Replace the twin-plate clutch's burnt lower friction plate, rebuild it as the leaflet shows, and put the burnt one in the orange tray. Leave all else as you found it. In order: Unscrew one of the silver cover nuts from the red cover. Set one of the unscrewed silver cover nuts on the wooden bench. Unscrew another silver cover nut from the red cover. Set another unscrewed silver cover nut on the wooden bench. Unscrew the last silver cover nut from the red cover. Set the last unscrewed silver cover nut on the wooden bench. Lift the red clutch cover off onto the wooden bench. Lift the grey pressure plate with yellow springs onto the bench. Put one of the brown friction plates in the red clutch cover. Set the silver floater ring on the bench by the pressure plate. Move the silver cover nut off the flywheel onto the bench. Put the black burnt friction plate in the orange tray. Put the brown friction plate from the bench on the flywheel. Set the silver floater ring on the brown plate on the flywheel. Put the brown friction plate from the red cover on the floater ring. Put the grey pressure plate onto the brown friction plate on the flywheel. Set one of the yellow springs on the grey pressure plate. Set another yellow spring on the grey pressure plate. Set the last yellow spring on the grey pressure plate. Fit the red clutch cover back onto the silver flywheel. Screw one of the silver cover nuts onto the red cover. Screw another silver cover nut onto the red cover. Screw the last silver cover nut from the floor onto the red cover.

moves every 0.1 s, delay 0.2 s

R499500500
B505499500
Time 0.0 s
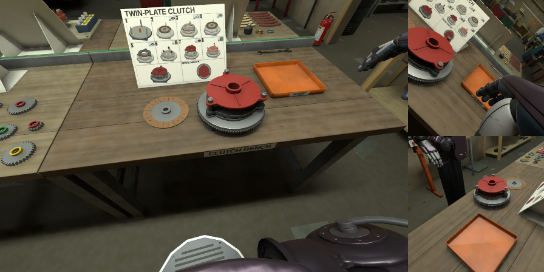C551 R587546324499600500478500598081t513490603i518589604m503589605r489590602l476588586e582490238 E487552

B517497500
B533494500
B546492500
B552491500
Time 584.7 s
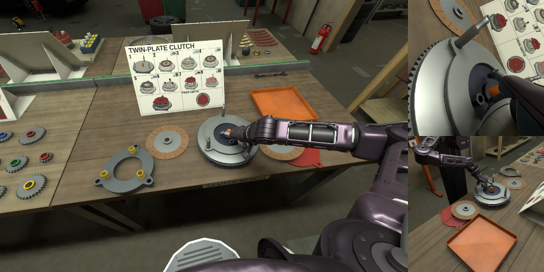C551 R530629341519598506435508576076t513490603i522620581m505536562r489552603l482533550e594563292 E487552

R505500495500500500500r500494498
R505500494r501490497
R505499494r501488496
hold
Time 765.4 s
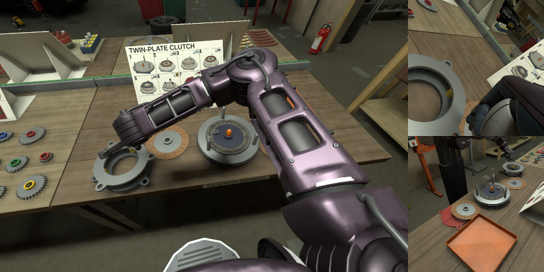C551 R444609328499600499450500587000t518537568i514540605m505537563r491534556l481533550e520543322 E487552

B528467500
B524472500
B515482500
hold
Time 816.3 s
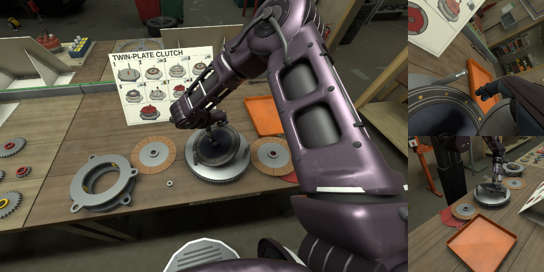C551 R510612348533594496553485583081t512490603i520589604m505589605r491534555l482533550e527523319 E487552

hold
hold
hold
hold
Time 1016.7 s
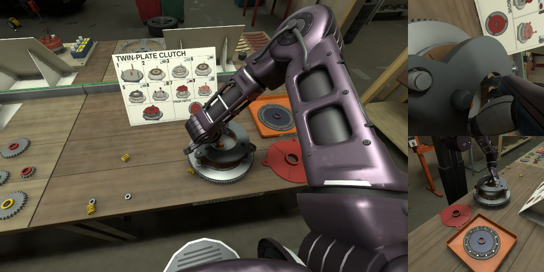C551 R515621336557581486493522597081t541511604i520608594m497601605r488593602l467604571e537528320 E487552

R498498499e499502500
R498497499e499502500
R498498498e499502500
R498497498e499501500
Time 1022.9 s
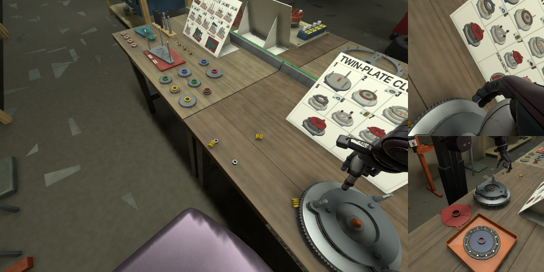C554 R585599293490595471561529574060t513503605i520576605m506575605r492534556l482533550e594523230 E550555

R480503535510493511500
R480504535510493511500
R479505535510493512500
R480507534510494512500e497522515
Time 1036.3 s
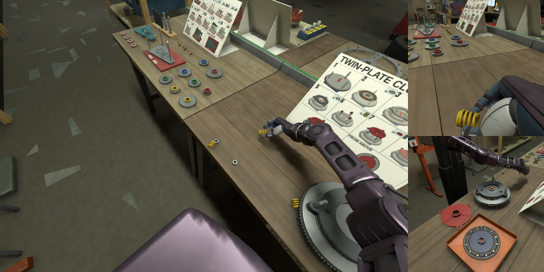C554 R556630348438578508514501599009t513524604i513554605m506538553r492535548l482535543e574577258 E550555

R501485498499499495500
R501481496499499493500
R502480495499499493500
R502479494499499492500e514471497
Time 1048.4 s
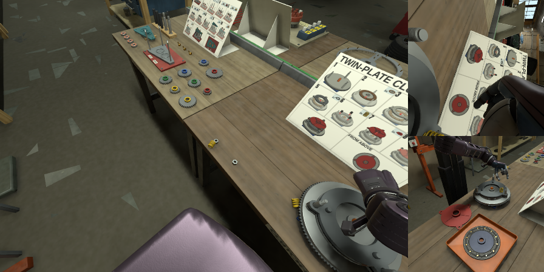C554 R603605285573568502497500600028t512511604i513567606m505536562r492534555l482533550e602545208 E550555

R477501516500488499500
R477501516501487499500e498560485
R477501517501485499500e484608471
R481501514500485499500e484582480
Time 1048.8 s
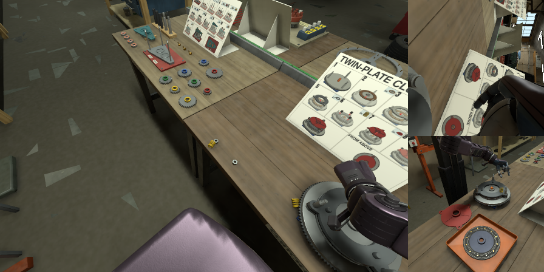C554 R593605293573567514481500598028t512511604i513568606m505536562r492534555l482533550e602553211 E550555

R480501516501485498500e488537498
R476502519501486498500e495513509
R475502519501488499500
R474505516500490500500
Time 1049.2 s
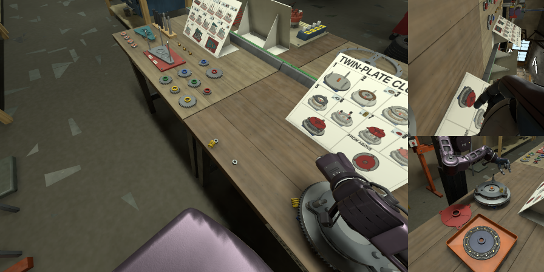C554 R586606299570566527464500593028t513511604i513568606m505536562r492534555l482533550e598575208 E550555

R474510510500493500500
R476514505501496500500
R479519499501500500500
R484522493500504500500
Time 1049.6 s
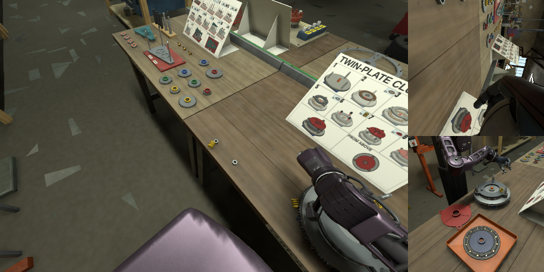C554 R576609305566566536452500588028t513511604i513568606m505536562r492534555l482533550e596578213 E550555

R488522489500508499500
R490522487500510499500
R492521487500513500500
R491520489500514500500
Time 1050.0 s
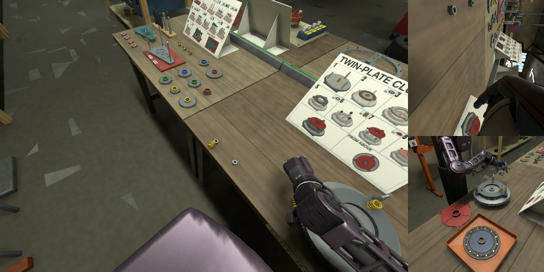C554 R570619301569565530460500592028t513511604i513568606m505536562r492534555l482533550e590589214 E550555

R491516491500514500500e462548491
R494513492500512500500e441564480
R497514489499513499500e429562477
R498515488499516499500e428547484
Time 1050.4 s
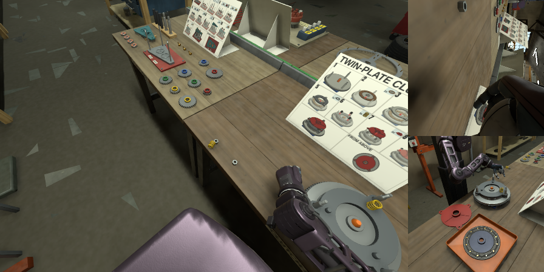C554 R567626296573566517478499598028t513511604i513568606m505536562r492534555l482533550e576607211 E550555

R498516489500518499500e433534491
R498516490500518499500e441524495
R498514491499516498500e450516499
R499511492499515499500e457511502
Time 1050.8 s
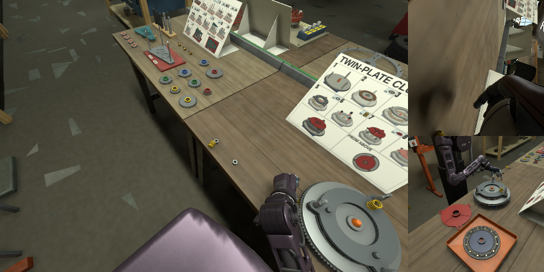C554 R567633291575566499501500600028t513511604i513568606m505536562r492534555l482533550e549622207 E550555

R499510493500514499500e463507503
R499509495500512499500e471504504
R499507497500509499500e478502504
R500503498500505500500e488501503
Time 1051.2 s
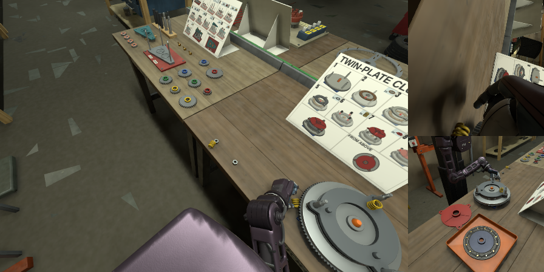C554 R566637287574566485519500598028t513511604i513568606m505536562r492534555l482533550e537625207 E550555

hold
R500500501
hold
hold
hold
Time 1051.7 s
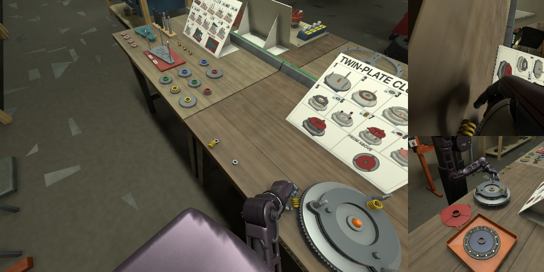C554 R566638287573566481525500597028t513511604i513568606m505536562r492534555l482533550e531625208 E550555

hold
R501500501
hold
hold
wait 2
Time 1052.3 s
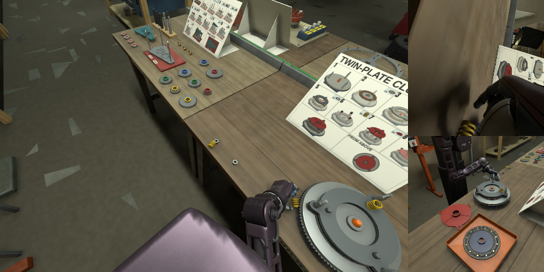C554 R567638287573566481525500597028t513511604i513568606m505536562r492534555l482533550e531625208 E550555

R499501499e493501498
R500501498500499500500e490501495
R500501497500498500500e491501493
R501502496500497500500e494500492
R502502495500497499500e495500491
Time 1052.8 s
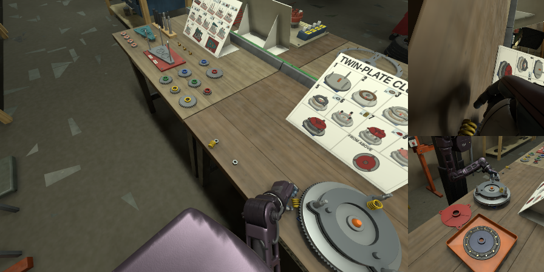C554 R567638286573566482524500597028t513511604i513568606m505536562r492534555l482533550e528626207 E550555

R503502496500497499500e496500492
R505501497500497500500e497500494
R506501497500497500500
R505501498500498500500
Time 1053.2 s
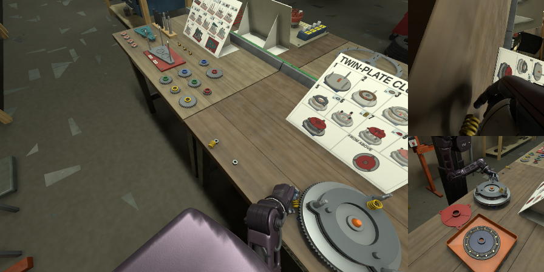C554 R568639284574565485520500598028t513511604i513568606m505536562r492534555l482533550e527626205 E550555

R505501499
R503500500500499500500
R501500500
R500500501
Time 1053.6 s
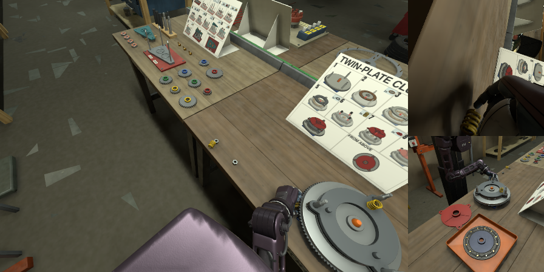C554 R570639283574566487518500598028t513511604i513568606m505536562r492534555l482533550e528626202 E550555

hold
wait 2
Rt500513500i500488500
R500500501
Rt500509500
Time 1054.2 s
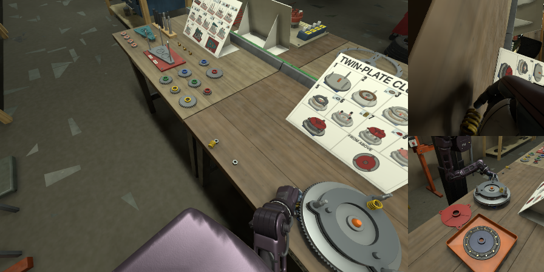C554 R570639283574566487517500599025t513514605i513565606m505536562r492534555l482533550e528626202 E550555

Rt501505499i501494499m500500499l500500499
Rt501509498i501491497m500500497r500500497l500500498
Ri501491498l501500498
Rm500500497l501500498
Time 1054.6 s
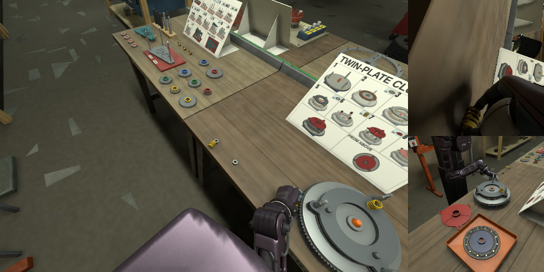C554 R570639284574566487517500599008t513525604i513554605m505536561r492534554l482533549e528626202 E550555

Ri501493498m500500497r500500498l501500498
Rt500507499i501492498r500500498
Rm500500497r500500498l500500498
Rt500507498r500500498l500500498
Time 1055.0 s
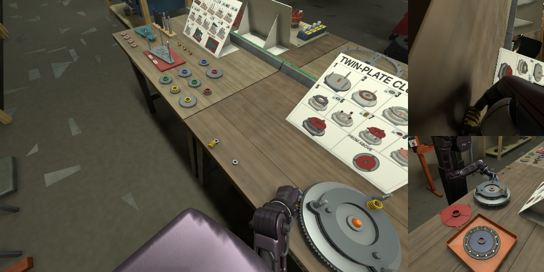C554 R570639284574566487517500599007t513526604i513553605m505536557r492534551l483533547e528626202 E550555

R499501502
R497501503t500505499i501493498m500500498r500501498l500501498
R495500506m500501498l500501499
R493500508t500506499i501492498
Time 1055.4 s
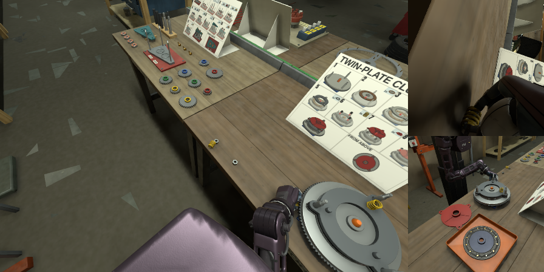C554 R570639284574566487517500599006t513526604i513553605m505537555r492534549l482533545e528626203 E550555

R491499510m500501499r500501499l500501499
R490498512t500505499i501493498
R490497514t500504499i501494498
R489496516500499500500t499502499i500495498m500500501l500500501
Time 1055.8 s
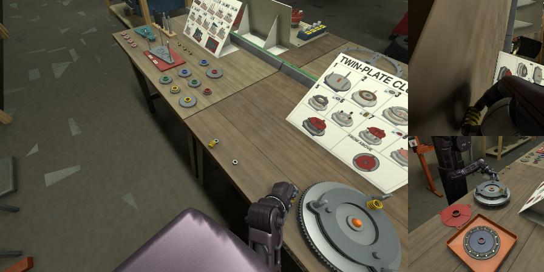C554 R567639287574566487517500599007t513526604i513553605m505538553r492535548l482534543e526626205 E550555

R489494518500498500500i500496499m500499502r500500501
R490493520500498500500t500505499i501493498e501498519
R492495517500498500500t500506499i501492498e506498516
R496497510m500501499r499501499l500500499
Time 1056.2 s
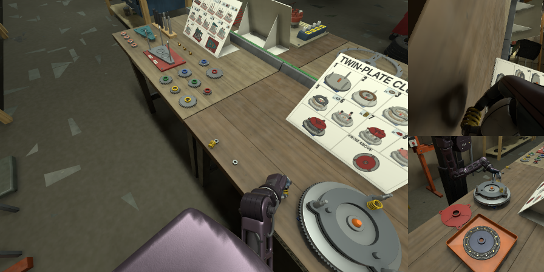C554 R563637295575565488515500599007t513526604i513553605m505537555r492535548l482534544e524625213 E550555

hold
Rt500506498m500501498l500501499
Rr500500499
R499500502
R496498510500498500500e508499508
